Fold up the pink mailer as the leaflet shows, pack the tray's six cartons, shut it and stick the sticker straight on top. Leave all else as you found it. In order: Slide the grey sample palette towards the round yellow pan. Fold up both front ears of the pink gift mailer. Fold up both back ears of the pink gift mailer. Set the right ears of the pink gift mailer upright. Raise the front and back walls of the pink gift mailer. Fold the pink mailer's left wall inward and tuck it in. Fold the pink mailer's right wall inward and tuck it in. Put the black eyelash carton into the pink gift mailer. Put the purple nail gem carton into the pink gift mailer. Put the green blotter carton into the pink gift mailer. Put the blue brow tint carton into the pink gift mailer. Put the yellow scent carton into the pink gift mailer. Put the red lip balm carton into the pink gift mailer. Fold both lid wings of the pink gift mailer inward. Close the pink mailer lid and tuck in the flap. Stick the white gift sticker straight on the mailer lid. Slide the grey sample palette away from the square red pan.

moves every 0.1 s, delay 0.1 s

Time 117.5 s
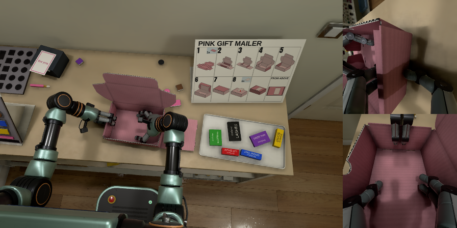C570 R466741326435574517514490598078t500454646i512549647m488549647e499697237 L436744331564576490425565513014t500516630i512485631m488485632e391694257

R469502503502499516500t500496500
R478506503502499512500
R486509502501499507500
R493511500
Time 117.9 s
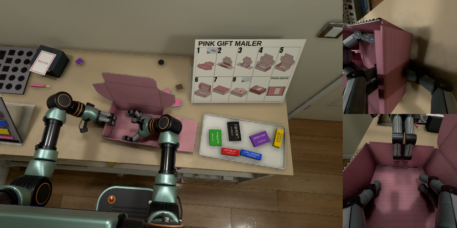C570 R454743327422560518515490598082t500450646i512549647m488549647e495697237 L436744331564576490425565513014t500516630i512485631m488485632e391694258

R497511499501500501500t500500499 L500499499
R499508499
hold
hold
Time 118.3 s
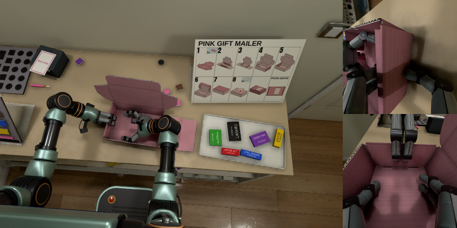C570 R453745328421558518515490598083t500448645i512549647m488549646e494696239 L436744331564576490425565513015t500516630i512485632m488485632e391693258

hold
R500491497501500500500t500499500i500503500m500504500
R499477497501501502500t500498501
R498467499502501503500
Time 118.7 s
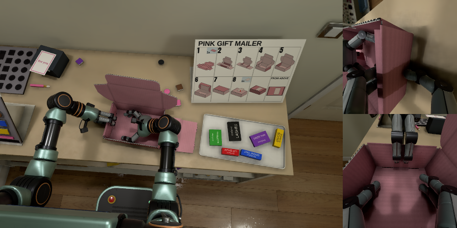C570 R453743327420558518515490598085t500448645i512550647m488551647e494696239 L436744331564576490425565513014t500516630i512485632m488485632e391694258

R498466499502500504500m500501500
R492467501501500507500
R484470502501500510500
R474473504502499513500
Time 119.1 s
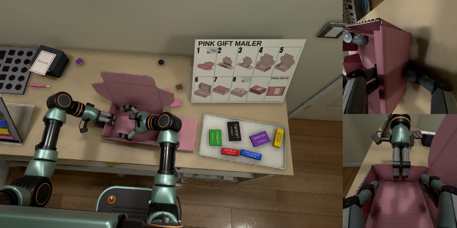C570 R450729328416551519517490598089t500446646i512552647m488552647e494697237 L436744331564576490425565513013t500515630i512485631m488485632e391693258

R469480505503498514500t500501500
R478488503502499510500
hold
hold
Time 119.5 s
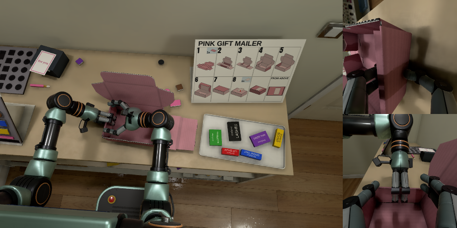C570 R440722330409536519517490598088t500447646i512552647m488552647e488696239 L436744331564576490425565512013t500515630i512485631m488485632e391693258

hold
R493507499501500503500
R487515499501500506500
R489516499
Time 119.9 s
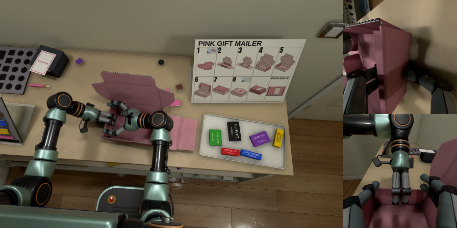C570 R438724330408533520517489598088t500447646i512552647m488552647e488696239 L436744331564576490425565512013t500515630i512485631m488485632e391693258

R497512499501500501500
R500511499
R501510499
R501510499m500499500 Lm500501499
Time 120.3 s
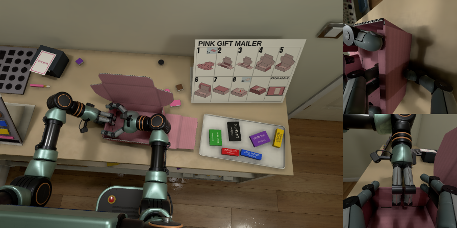C570 R436729330407530520517489598088t500447646i512552647m488553646e488696240 L436744331564576490425565513013t500516630i512486631m488486632e391693258

R502512498500500499500
R503514498
R503516498
R503517498
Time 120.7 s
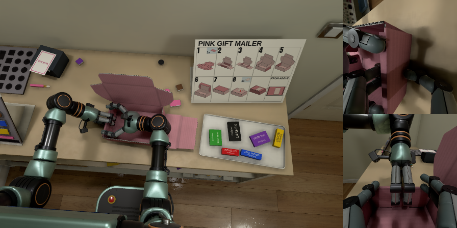C570 R436729330406528520518490598088t500447646i512552647m488552646e488695241 L436744331564576491425565513013t500516630i512486631m488485632e391693258

hold
Rt500500499
hold
Rt500501500
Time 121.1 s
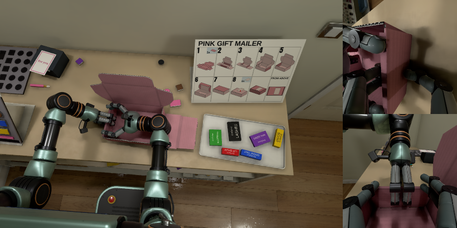C570 R436730330406528520518490598089t500446645i512552647m488552646e488695242 L436744331564576491425565513013t500516630i512486631m488485632e391693258

R502516497m500500501
hold
R502517497
R503518497
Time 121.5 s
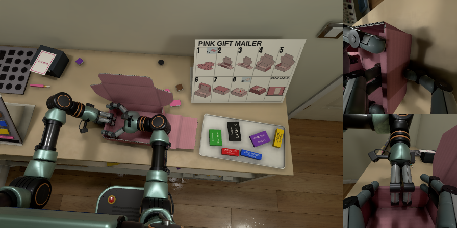C570 R436730330406528520518490598089t500446645i512552647m488552646e488696242 L436744331564576491425565513013t500516630i512486631m488485632e391693258

R502519497t500502501m500500501
hold
R502520497
hold
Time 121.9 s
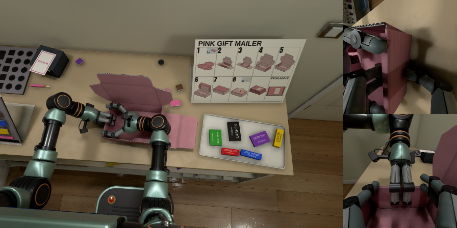C570 R436730330406527520518490598088t500447645i512552647m488552647e488695242 L435744331564576491425565513013t500516630i512486631m488485631e391693258

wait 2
R504520497
R504521497
R504522497
Rt500502500
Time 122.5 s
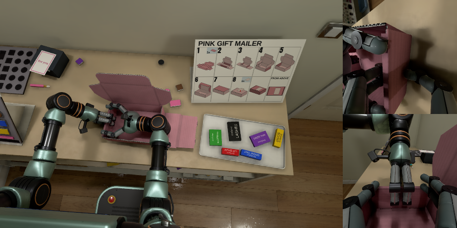C570 R436730330406527520518490598088t500447646i512552647m488552647e488695242 L435744331564576491425565513013t500516630i512486631m488485631e390693258

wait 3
R504522497m500499500 Lt500493496i500505497m500503499
Lt500490494i500507495m500506498
L501501500t500488493i500509494m500507497
L502502500t500488493
